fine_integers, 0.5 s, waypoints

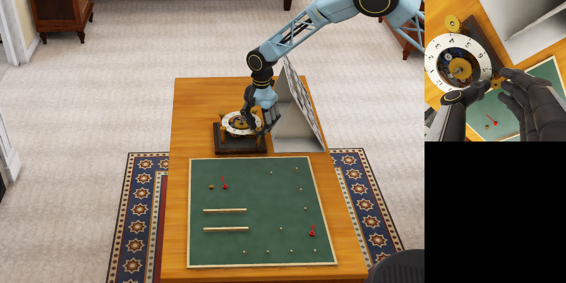R 765 -128 111, 0 0 -100, -93 36 0, 20, tips 0 -21 176, 30 18 177, 0 22 178, -30 17 177. Camera 600 1388 1205, 17 -78 -61, -98 -21 -1
76458,-12781,11121,-17795,25818,7,1996,0,-2141,17560,3034,1848,17684,0,2185,17821,-3034,1721,17697

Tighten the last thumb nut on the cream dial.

76455,-12699,11097,-17821,25852,108,2592,0,-2396,17607,3034,2133,17780,0,2497,17866,-3034,2007,17793
